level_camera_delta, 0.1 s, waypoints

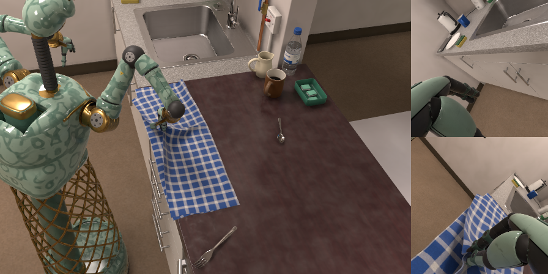R -90 1110 1112, -2 100 3, -35 -3 94, 0, tips 13 36 105, 18 44 106, 3 42 105. L -490 1067 1446, 0 100 0, -15 0 -99, 81, tips 13 10 103, 18 -89 104, 3 -89 105. Camera 1173, 4 72 69, 100 -5 0

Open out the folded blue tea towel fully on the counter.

R501498501501500500500t505540475i496472484m501487492 L499500500500501500500
